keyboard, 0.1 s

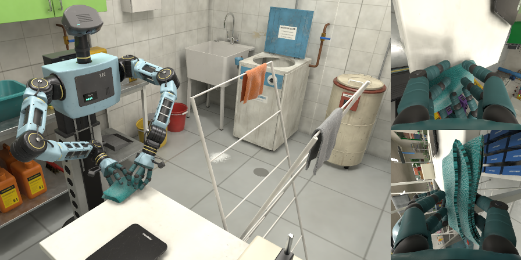R -286 822 1034, 70 37 -61, -27 93 25, 35, tips 18 -26 131, 19 26 131, -19 26 131, -19 -25 131. L -227 803 1006, -35 76 -54, -41 -64 -64, 20, tips 19 18 131, 19 -18 131, -19 -17 131, -19 18 131. Camera 1701, 1 48 88, 100 -2 0

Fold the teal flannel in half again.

R> f1 j1 x12 thumb 0 1 0 index 0 -1 0 middle 0 -1 0 ring 0 2 0
